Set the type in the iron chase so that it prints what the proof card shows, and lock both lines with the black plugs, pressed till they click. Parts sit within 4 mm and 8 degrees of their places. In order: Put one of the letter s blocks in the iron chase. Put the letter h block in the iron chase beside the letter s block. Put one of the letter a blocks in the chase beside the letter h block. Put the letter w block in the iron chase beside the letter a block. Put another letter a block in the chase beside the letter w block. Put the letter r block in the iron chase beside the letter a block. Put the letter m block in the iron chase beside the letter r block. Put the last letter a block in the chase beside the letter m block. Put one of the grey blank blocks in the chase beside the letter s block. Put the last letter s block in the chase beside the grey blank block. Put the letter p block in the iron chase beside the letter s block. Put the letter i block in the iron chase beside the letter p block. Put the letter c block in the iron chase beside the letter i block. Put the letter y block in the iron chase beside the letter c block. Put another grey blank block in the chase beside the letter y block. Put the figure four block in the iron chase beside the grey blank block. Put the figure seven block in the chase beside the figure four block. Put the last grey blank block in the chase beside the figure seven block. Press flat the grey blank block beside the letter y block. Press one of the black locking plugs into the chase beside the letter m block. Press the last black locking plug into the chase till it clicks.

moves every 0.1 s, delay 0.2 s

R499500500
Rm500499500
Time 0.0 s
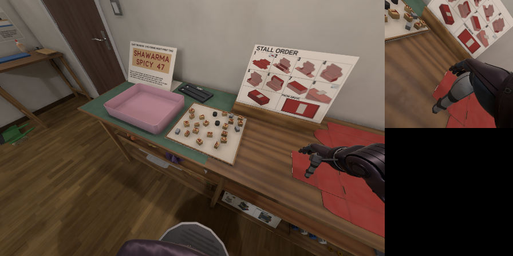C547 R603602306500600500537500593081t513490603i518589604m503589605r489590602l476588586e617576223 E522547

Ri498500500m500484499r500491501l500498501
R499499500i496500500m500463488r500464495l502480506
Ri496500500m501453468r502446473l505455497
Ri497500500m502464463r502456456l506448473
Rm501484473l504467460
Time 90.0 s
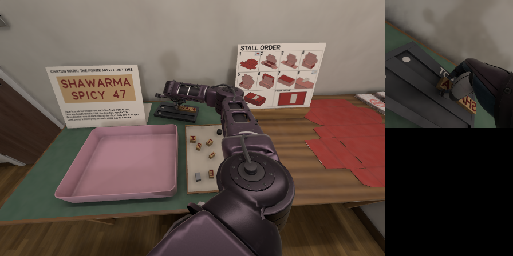C549 R483622400500600500521500598014t513520604i513555605m506538553r492535547l481535543e535566340 E451549

hold
R500498498t501509498i501491498
R500497498t500499500i500499500
Rt500498500i500502500
Rt500496500i500504500
Rt500491500i500509500m500499502r500500501l500500501
R500496499t500492500i500509500m500499505r500500503l501498503
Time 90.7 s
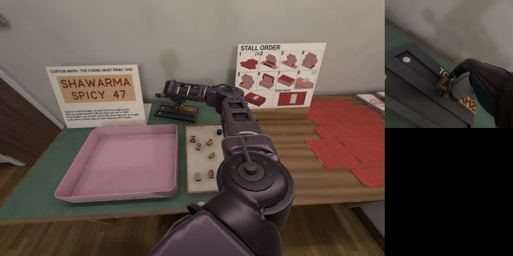C549 R483621400500600500521500598017t513519604i513558606m506538553r492535547l481535543e535566340 E451549

R500485498t499496500i500506500m500498506r500499503l500499503
R500474497m499499506r500499505l501498505e504487502
R501474498500499500500t500501500m499500504r500499504e505484502
R504482498500497500500m500501503r500499504e508487501
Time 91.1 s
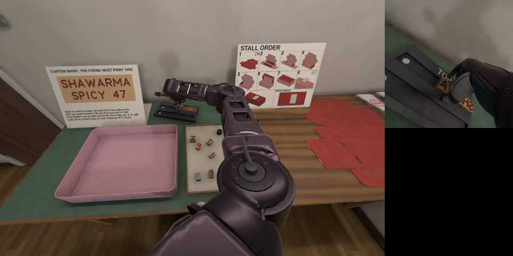C549 R483618400500600500521500598027t513511604i512567606m506536558r492535550l482534546e535565340 E451549

R511491498500492500500r500500502
R519496497500488500500m500500501r500500502l500500501
R529498493500482500500
R536499489500477500500
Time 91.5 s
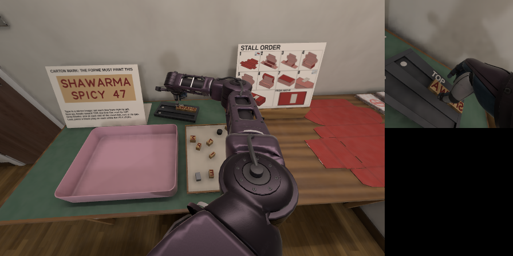C549 R486611399500600500515500599027t513512604i512567606m505537562r492534555l482533549e539560341 E451549

R541499484500473500500
R544500480500471500500
R546500475500470500500
R546500470499470500500
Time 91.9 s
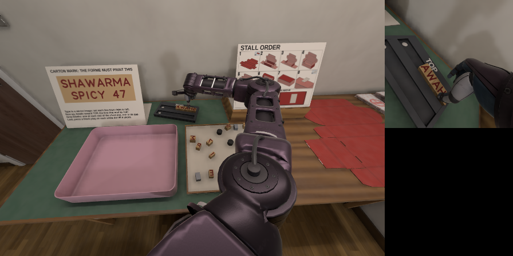C549 R500611395501600500483500598027t513512604i513567606m505536562r492534556l482533550e557557336 E451549

R546500464499470500500
R546499460499470501500
R547499456499470501500
R547498453499470500500
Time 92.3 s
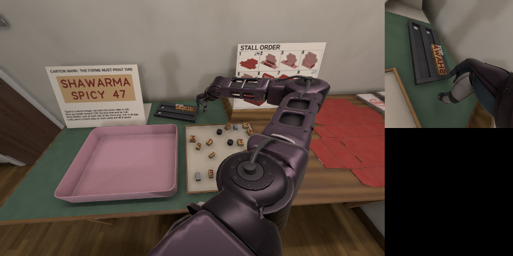C549 R518612383501600500445500583027t513512604i513567606m505536562r492534556l482533550e577550323 E451549

R546500448500470500500e532492453
R543501444500470500500e531504449
R544501438499469500500
R546500435498469500500
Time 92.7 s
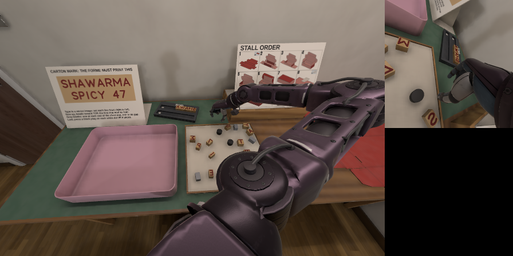C549 R537611364501600501416500555027t513512604i513567606m505536562r492534556l482533550e591542306 E451549

R543500436498471501500
R537501441499475501500
R530503450499479500500
R524503459498483499500
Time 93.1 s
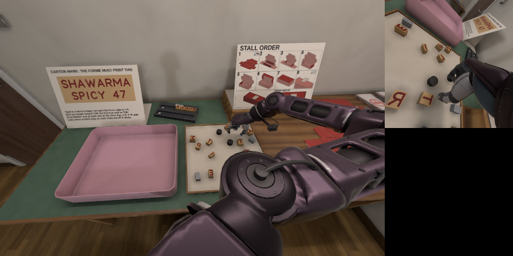C549 R556612337500600502401500514027t513512604i513567606m505536562r492534556l482533550e602547278 E451549

R516502472498489499500
R509502483499494500500
R503501492499497500500
hold
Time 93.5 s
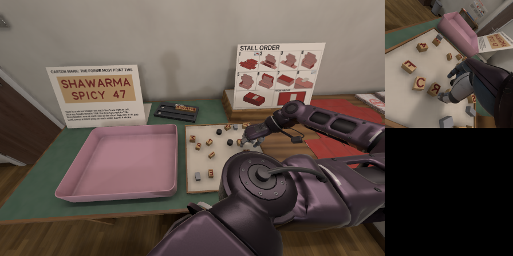C549 R563613326500600501400500498027t513512604i513567606m505536562r492534556l482533550e603547269 E451549

R499500500
hold
hold
hold
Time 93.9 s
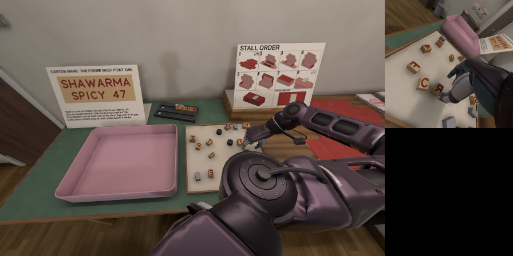C549 R564613324500600500400500496027t513512604i513567606m505536562r492534556l482533550e603547268 E451549

hold
R498500501
hold
R498500501
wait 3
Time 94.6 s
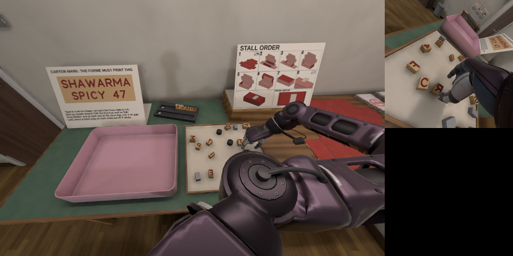C549 R564613325500600500400500496027t513512604i513567606m505536562r492534556l482533550e603547268 E451549

R499512501
R500523502
R500525502500500499500
R499518501
R498509500
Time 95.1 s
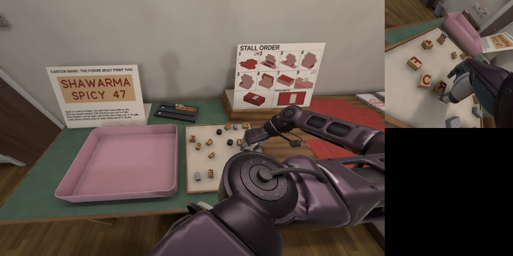C549 R564619325500600500400500496027t513512604i513567606m505536562r492534556l482533550e603549270 E451549

hold
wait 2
Rt500505500i500495500
hold
Rt500505500i500494500
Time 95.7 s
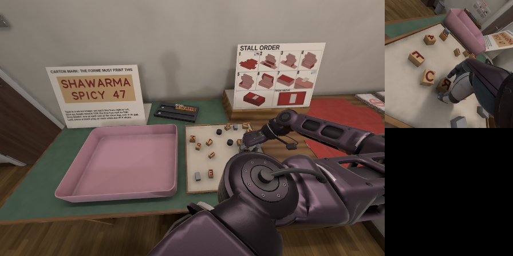C549 R564622325501600500400501496027t513512604i513567606m505536562r492534556l482533550e603551271 E451549

Rt500504500i500494500
Rt500504500i500494500
Rt500504500i500493500
Rt499504500i500493500
